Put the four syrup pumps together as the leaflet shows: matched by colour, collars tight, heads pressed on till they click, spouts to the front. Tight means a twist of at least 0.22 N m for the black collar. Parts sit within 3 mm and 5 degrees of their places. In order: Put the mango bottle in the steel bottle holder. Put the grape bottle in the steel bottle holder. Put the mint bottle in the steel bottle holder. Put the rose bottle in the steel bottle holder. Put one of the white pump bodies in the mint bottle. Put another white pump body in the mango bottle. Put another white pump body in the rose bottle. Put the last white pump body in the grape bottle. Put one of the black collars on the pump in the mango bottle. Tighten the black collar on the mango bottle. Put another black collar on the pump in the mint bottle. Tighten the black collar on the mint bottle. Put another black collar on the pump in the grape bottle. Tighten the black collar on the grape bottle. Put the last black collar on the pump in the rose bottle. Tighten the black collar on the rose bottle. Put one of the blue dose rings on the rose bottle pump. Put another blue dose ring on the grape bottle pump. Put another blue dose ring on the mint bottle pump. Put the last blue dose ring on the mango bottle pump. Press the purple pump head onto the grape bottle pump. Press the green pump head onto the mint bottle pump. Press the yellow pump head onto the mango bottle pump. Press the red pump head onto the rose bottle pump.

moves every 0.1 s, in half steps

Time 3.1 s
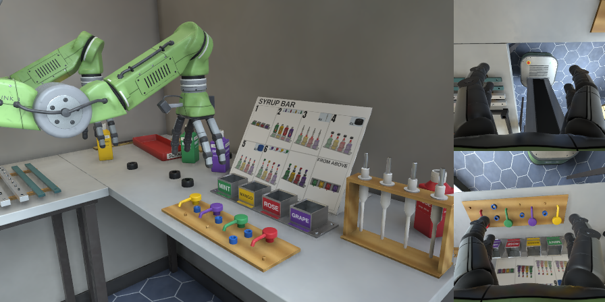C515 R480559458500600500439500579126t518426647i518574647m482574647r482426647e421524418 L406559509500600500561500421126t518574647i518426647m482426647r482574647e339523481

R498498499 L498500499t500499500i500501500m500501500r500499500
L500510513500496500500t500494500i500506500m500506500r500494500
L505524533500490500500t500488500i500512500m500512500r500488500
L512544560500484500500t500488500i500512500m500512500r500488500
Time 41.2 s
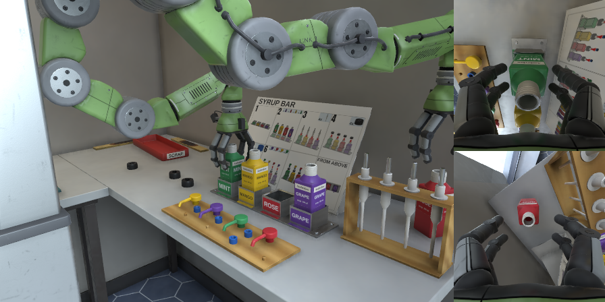C515 R616558439499600499402499483080t518450647i518546647m482546647r482455647e545497408 L503579510500600500577500564073t518545646i518455646m482455646r482544647e439537470

R498512499t500501500r500502500
R498506499t500502500i500503500m500503500r500496500
hold
hold
hold
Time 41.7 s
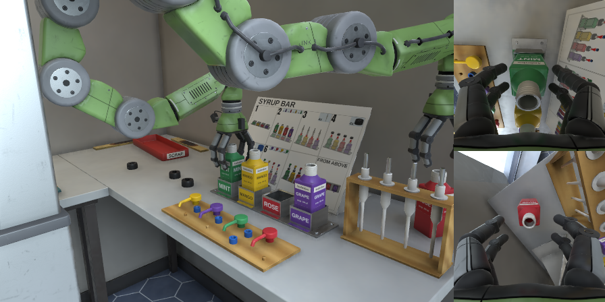C515 R616559439500600500401500483081t518451647i518548647m482548647r482452647e545498408 L503579510500600500577500564073t518545646i518455646m482455646r482544647e439537470

R496520501502496501500
R494546500502492501500
R494568500501494498500
R498576501501496498500
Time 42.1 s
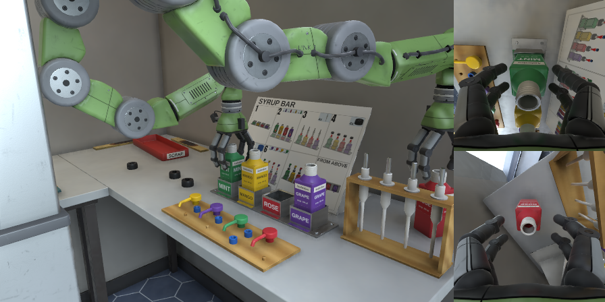C515 R615568439500600500402500479080t518452647i518548647m482548647r482452647e544503408 L503579510500600500577500564073t518545646i518455646m482455646r482544647e439537470

R498568501
R498550499
R496526499
hold
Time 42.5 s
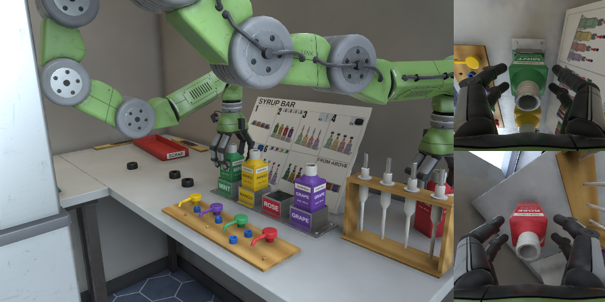C515 R616580440500600500402500478080t518452647i518548647m482548647r482452647e545507409 L503579510500600500577500564073t518545646i518455646m482455646r482544647e439537470

hold
hold
hold
hold
R498498499t500506500i500496500m500496500r500505500
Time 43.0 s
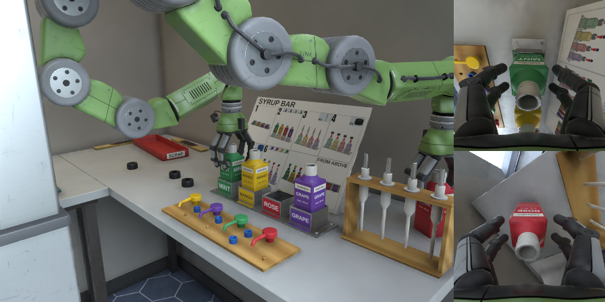C515 R615580440500600500402500478080t518452647i518548647m482548647r482452647e545507409 L503579510500600500577500564073t518545646i518455646m482455646r482544647e439537471

Rt500512500i500490500m500490500r500511500
R496500499t500512500i500489500m500489500r500511500
Rt500510500i500489500m500489500r500512500
R496500499t500502499i500496499m500496499r500504499
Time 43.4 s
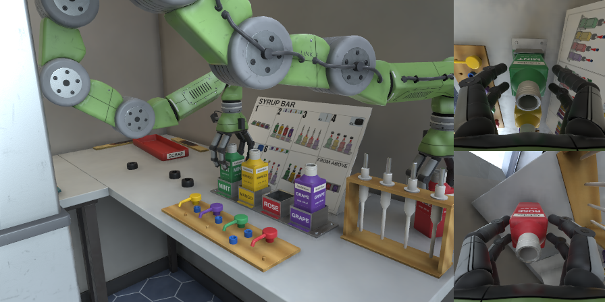C515 R616581440500600500402500478058t518464647i518538647m482538647r482463647e545507409 L503579510500600500577500564073t518545646i518455646m482455646r482544647e439537470

R496498499t500513497i500482496m500482496r500519496
R494484500t500504500i500499500m500496500r500501500
R489464503500498500500t500509499i500487498m500487498r500513498
R471450514500490500500t500519495i500471492m500471492r500529492
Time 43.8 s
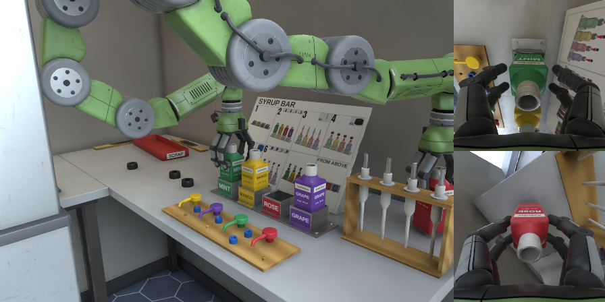C515 R615577440500600501403500478052t518467647i518535647m482534647r482466647e544507408 L503579510500600500577500564073t518545646i518455646m482455646r482544647e439537471

R444446527500482500500t500528490i500459484m500459484r500540484
R421440541498476499500t500525492i500463487m500464487r500536487
R404438551498474499500t500522493i500468489m500468489r500532489
R396440557499476502500t500519494i500471491m500471491r500528491
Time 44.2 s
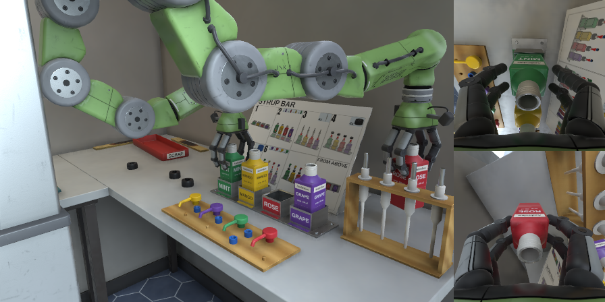C515 R600565448502600501407502462050t518468646i518534646m482533646r482468646e532509410 L503579510500600500577500564073t518545646i518455646m482455646r482544647e439537471

R393446558499480504500t500517495i500473492m500473492r500526492
R395450561499486504500t500516496i500475493m500475493r500525493
R393454560499490502500r500524493
R390458562499490502500
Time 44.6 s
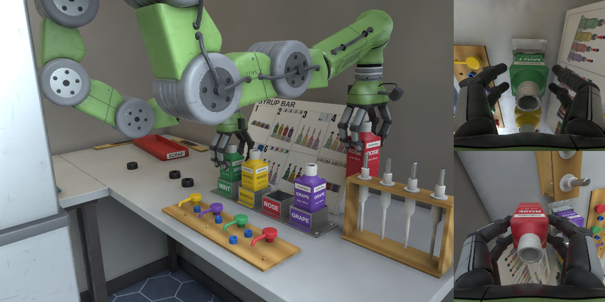C515 R581555460501600501412501453050t518468646i518534646m482533646r482467646e518508413 L503579510500600500577500564073t518545646i518455646m482455646r482544647e439537471

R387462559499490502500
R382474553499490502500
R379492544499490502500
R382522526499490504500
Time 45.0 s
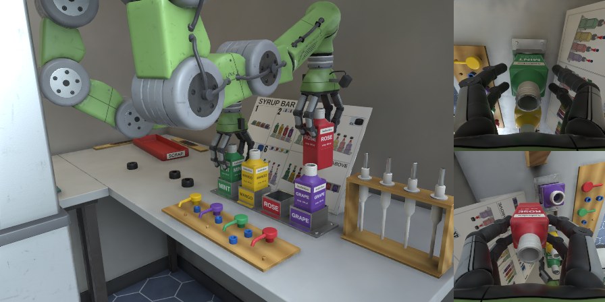C515 R553549473502600501416502446050t518468646i518534646m482533646r482467646e506508414 L503579510500600500577500564073t518545646i518455646m482455646r482544647e439537471

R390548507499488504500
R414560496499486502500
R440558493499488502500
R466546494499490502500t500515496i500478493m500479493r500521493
